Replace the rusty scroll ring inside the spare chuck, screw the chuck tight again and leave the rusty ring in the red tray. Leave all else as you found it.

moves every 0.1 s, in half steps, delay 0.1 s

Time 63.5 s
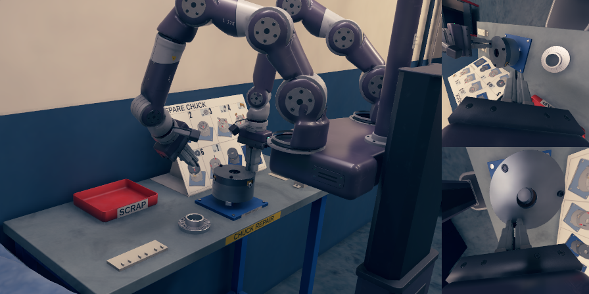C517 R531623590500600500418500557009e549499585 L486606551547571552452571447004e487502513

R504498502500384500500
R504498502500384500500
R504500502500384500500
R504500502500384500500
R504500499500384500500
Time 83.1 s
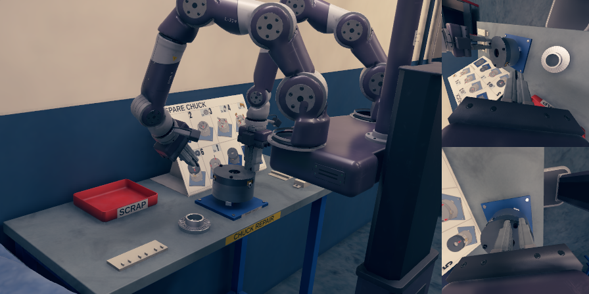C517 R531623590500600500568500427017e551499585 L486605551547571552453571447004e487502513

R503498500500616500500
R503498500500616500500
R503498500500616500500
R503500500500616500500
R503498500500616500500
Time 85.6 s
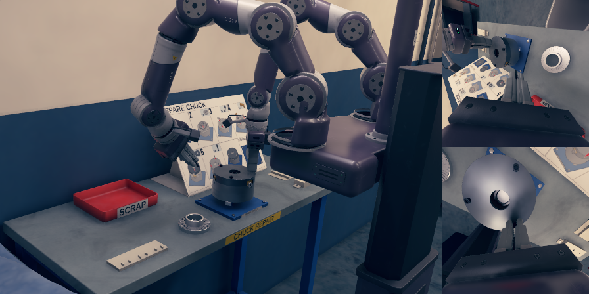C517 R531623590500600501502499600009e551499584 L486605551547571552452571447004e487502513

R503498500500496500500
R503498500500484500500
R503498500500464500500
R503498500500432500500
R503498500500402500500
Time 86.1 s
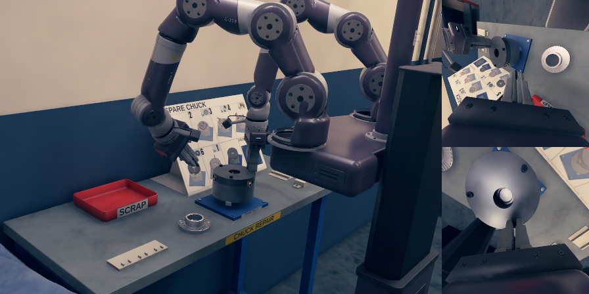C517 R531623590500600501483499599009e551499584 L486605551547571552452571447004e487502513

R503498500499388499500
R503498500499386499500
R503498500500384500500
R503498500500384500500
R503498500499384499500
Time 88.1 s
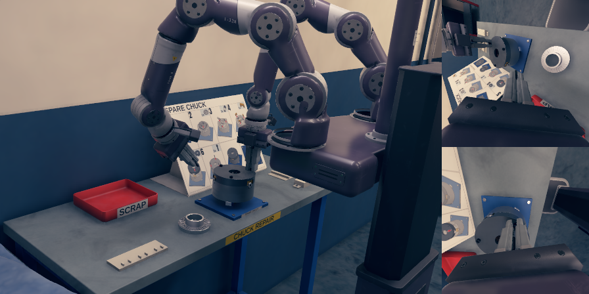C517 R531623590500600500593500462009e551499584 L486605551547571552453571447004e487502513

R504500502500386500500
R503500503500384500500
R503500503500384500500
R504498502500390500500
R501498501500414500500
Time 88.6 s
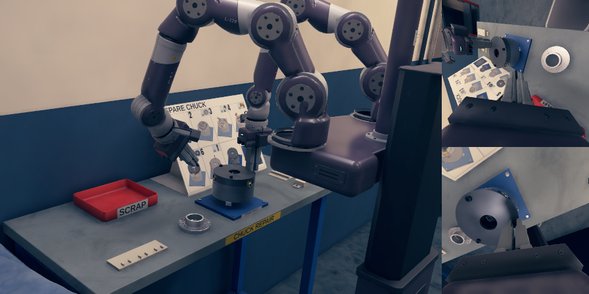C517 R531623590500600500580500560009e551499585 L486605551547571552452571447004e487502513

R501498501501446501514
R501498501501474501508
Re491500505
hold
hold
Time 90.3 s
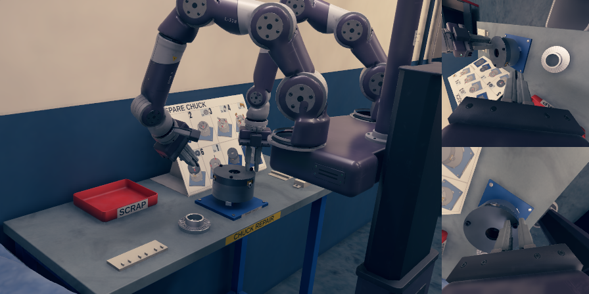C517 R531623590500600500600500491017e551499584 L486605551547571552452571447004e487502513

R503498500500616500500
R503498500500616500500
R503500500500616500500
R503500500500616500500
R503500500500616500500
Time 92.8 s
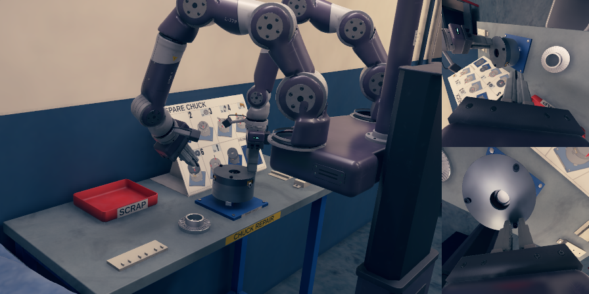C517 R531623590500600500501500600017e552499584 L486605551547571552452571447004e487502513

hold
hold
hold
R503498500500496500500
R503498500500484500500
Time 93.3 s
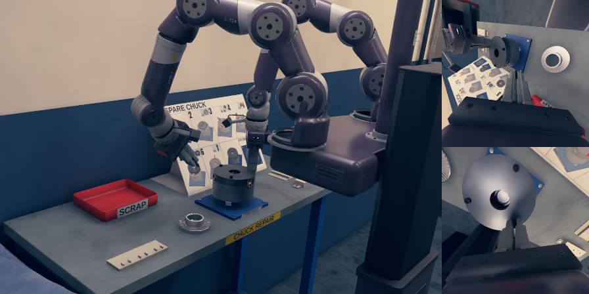C517 R531623590500600500501500600008e552499584 L486605551547571552452571447004e487502513

R503498500500466500500
R503498500499432501500
R503498500499402501500
R503498500500388500500
R503498500500386500500
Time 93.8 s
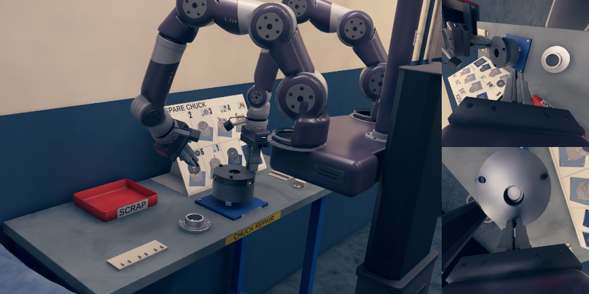C517 R531623590500600500447500585008e552499584 L486605551547571552453571447004e487502513

R503498500500384500500
R503498500500384500500
R501498499500384500500
R501498499500384500500
R503498500500384500500
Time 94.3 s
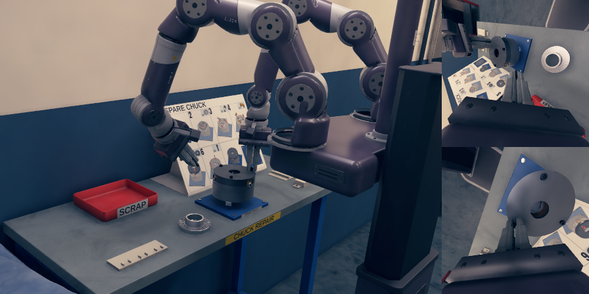C517 R531623590500600500400500497008e552499584 L486605551547571552452571447004e487502513

R503498500500384500500
R503498500500384500500
R503498500500384500500
R504498502500384500500
R504500502500384500500
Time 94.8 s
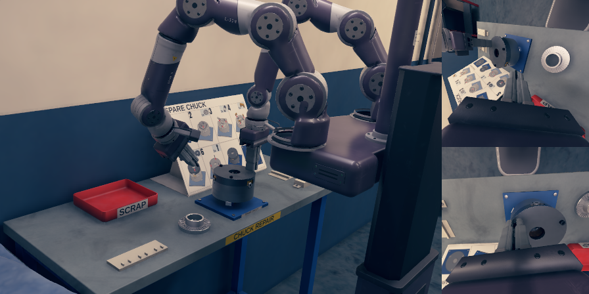C517 R531623590500600500453500412008e552499584 L486605551547571552453571447004e487502513

R503500500501384499500
R503500500501384499500
R504498502500384500500
R506498500500386500500
R506498500500386500500
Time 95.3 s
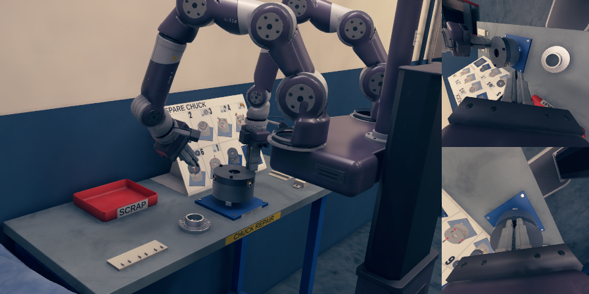C517 R531623590500600500553500415008e552499584 L486605551547571552453571447004e487502513

R503498500500384500500
R503498500500384500500
R503498500500384500500
R503500500500384500500
R503500500500384500500
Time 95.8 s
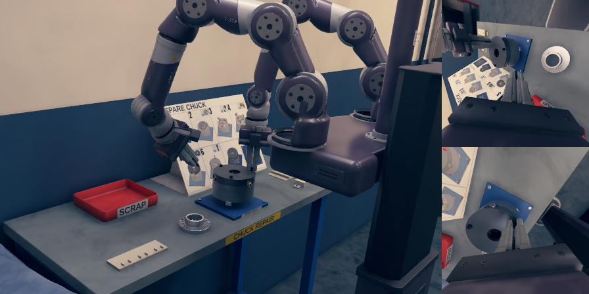C517 R531623590500600500600500503008e552499584 L486605551547571552452571447004e487502513

R503500500500384500500
R501498501500390500500
R501498501500416500500
R501496501499446501514
R501498501500474503509
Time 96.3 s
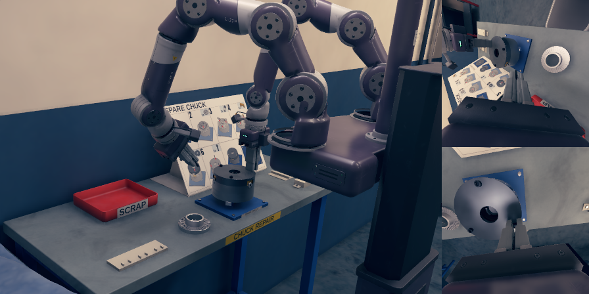C517 R531623590501600500560499580009e552499584 L486605551547571552452571447004e487502513

R503498500
R504498499500500500500
hold
R503498500500500500500
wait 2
R503500500500516500500
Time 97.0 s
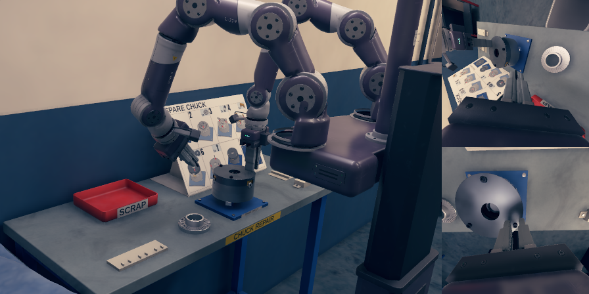C517 R531622590500600500554500584017e552499584 L486605551547571552453571447004e487502513

R503500500500536500500
R503498500500570500500
R503498500500598500500
R503498500500612500500
R503498500500616500500
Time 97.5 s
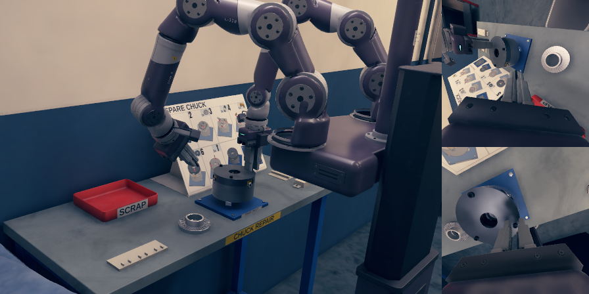C517 R531623590500600500586500551017e552499584 L486605551547571552453571447004e487502513

R503498500501616501500
R503498500501616501500
R503498500500616500500
R503498500500616500500
R504500499500616500500
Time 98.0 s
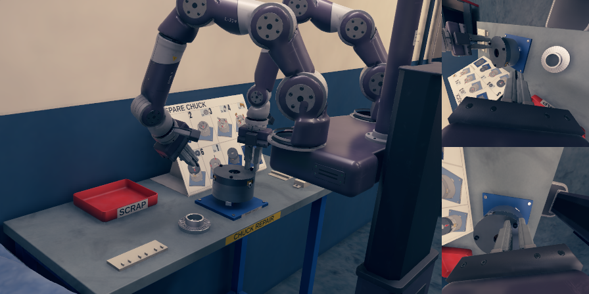C517 R531622590500600500587500451017e553499584 L486605551547571552452571447004e487502513

R503500500500616500500
R503500500500616500500
R503498500500616500500
R503498500500616500500
R503498500500616500500
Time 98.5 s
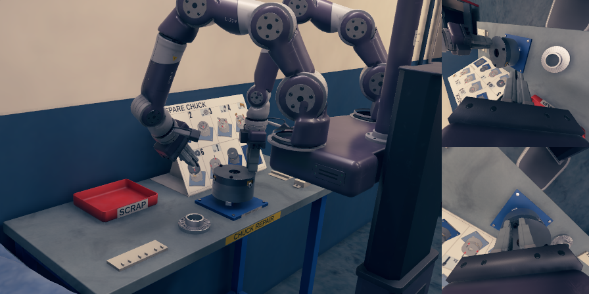C517 R531623590500600500502500400017e553499584 L486605551547571552452571447004e487502513

R503500500500614500500
R501498499500614503500
R503498500501616501500
R503498500500616500500
R503498500499616501500
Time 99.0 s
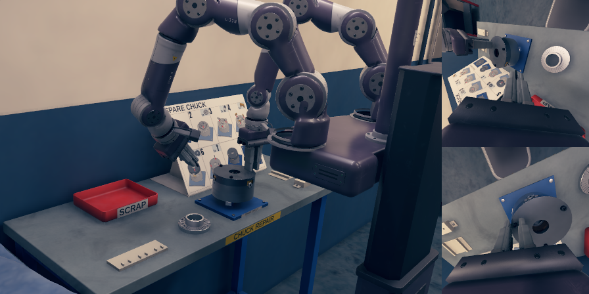C517 R531623590500600501414500448017e553499584 L486605551547571552452571447004e487502513

R503498500499616501500
R503498500500616500500
R504498499500616500500
R501498499501616501500
R503500500501616501500
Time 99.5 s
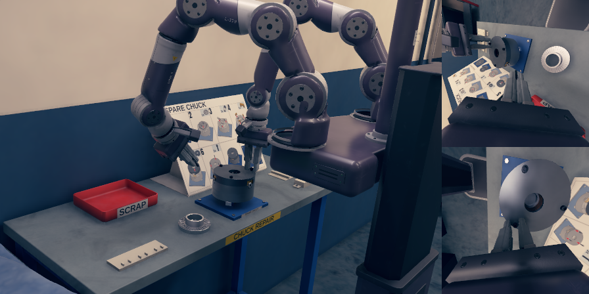C517 R531622590500600500413500548017e553499584 L486605551547571552452571447004e487502513

R503500500500616500500
R503498500500610500500
R503498500500584500500
R503498500500554500500
R503500500500526500500
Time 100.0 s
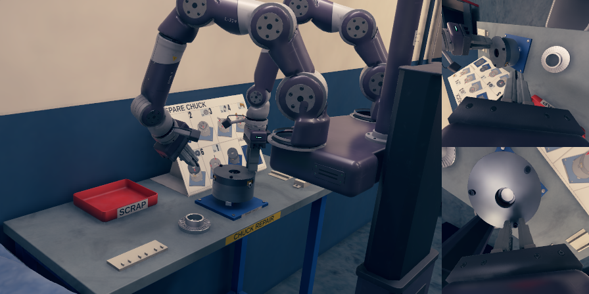C517 R531623590500600500490500599017e553499584 L486605551547571552452571447004e487502513

hold
hold
R503498500501500501483
hold
hold
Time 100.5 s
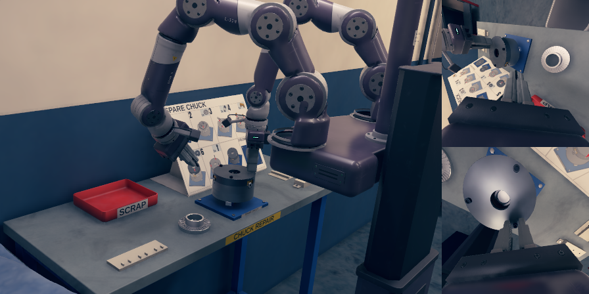C517 R531623590500600500501500600009e553500584 L486605551547571552453571447004e487502513

hold
R503498500500496500500
R503498500500484500500
R503498500500466500500
R503498500500432500500
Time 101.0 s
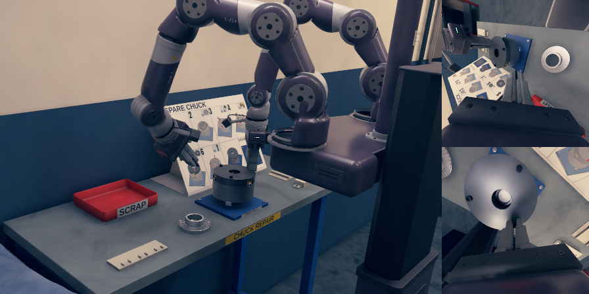C517 R531623590500600501489499599009e553499584 L486605551547571552452571447004e487502513

R503498500500402500500
R503498500500388500500
R503498500499386499500
R503498500499384499500
R503498500500384500500
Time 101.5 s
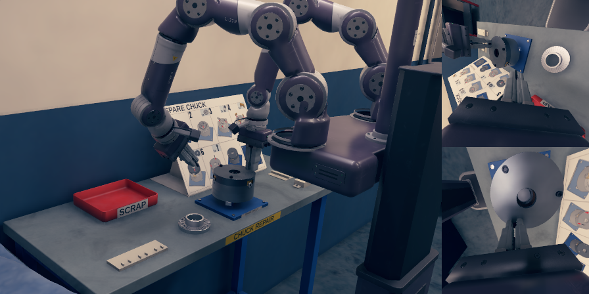C517 R531622590500600500418500557009e553499584 L486605551547571552452571447004e487502513

R503500500499384501500
R503500500500384500500
R503498500500384500500
R503498500500384500500
R503498500500384500500
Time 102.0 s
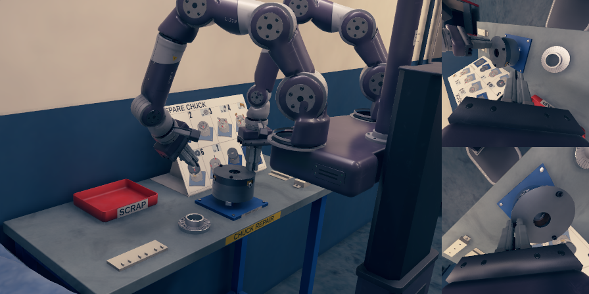C517 R531622590500600500410500457009e553499584 L486605551547571552452571447004e487502513

R503498500500384500500
R503498500500384500500
R503498500500384500500
R503500500500384500500
R503500500500384500500
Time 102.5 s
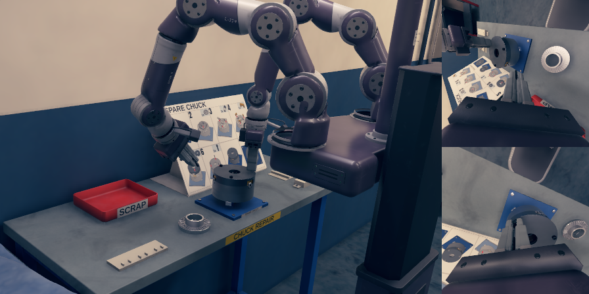C517 R531622590500600500492500400009e553499584 L486605551547571552452571447004e487502513

R504500502500384500500
R504498502500384500500
R503498500500384500500
R503498500501384501500
R503498500501384501500e493498501 Le501500499
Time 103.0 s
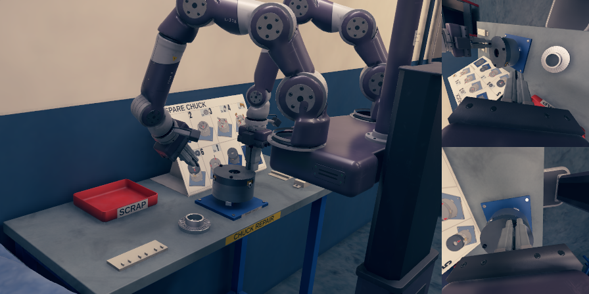C517 R531623590500600500583499444009e553499584 L486605551547571552453571447004e487502513

R503498500500384500500
R503498500500386500500
R501498501500386500500
R503498500500384500500
R503498500500388500500
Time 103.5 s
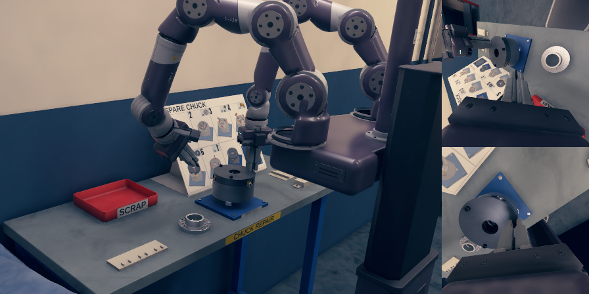C517 R531622590501600500590499543009e552499584 L486606551547571552453571447004e488502513

R503498500500416500500
R503498500499446501514
R503498500499474501508
hold
hold
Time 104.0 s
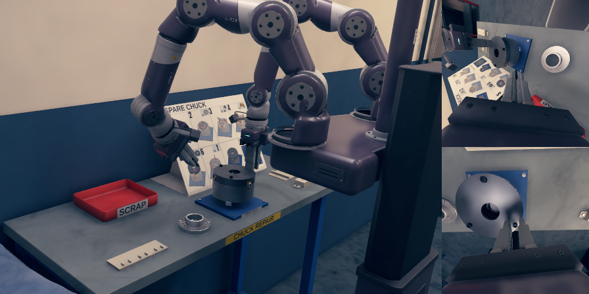C517 R531622590500600500554500584017e552499584 L486605551547571552453571447004e488502513

hold
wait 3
R503500500500500500503
R503502500500500500483
R503502500
hold
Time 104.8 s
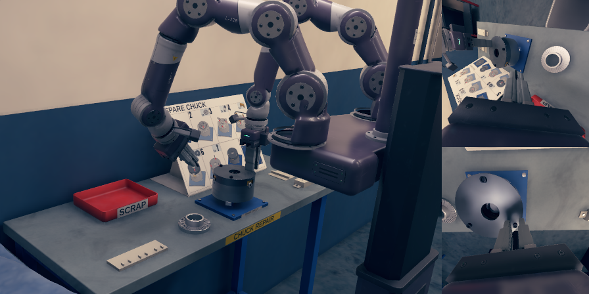C517 R531623590500600500554500584009e552499584 L486605551547571552452571447004e488502513

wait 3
R503498500
hold
R501496499
hold
R501496501
hold
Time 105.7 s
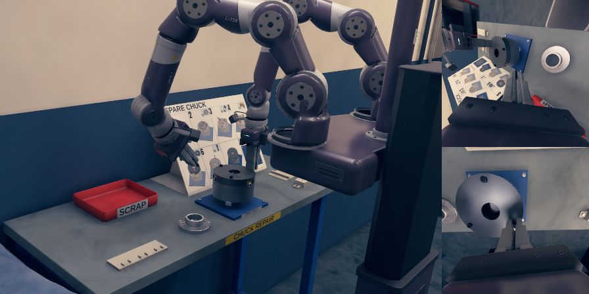C517 R531622590500600500554500584009e552499584 L486605551547571552452571447004e488502513

hold
R500498500501500501500
hold
hold
R503496500
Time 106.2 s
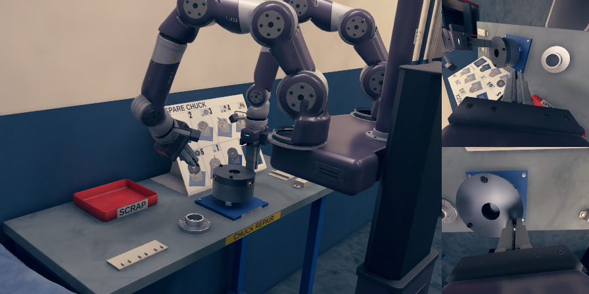C517 R531622590500600500554500584009e552499584 L487605551547571552452571447004e488502513

R503492500
R503488500
R503484500
R503482500
R503480500
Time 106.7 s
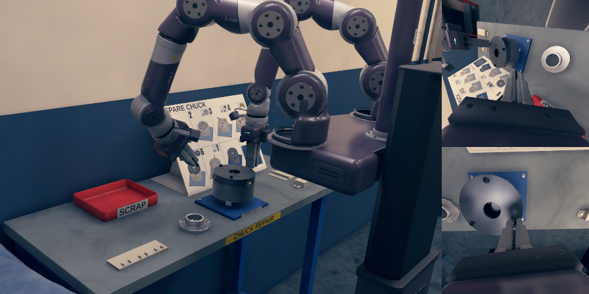C517 R530620590500600500554500584009e554497584 L486605551547571552453571447004e488502513

R503480500
R504480499
R503480500
R503482500
R503486500
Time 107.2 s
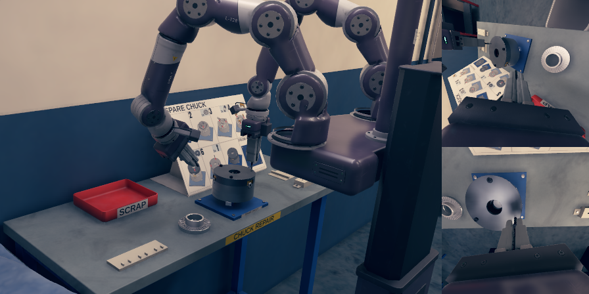C517 R530615590500600500554500584009e556493583 L486605551547571552453571447004e488502513

R503490500
hold
hold
hold
R507498504500510500500
R515498510500522500500
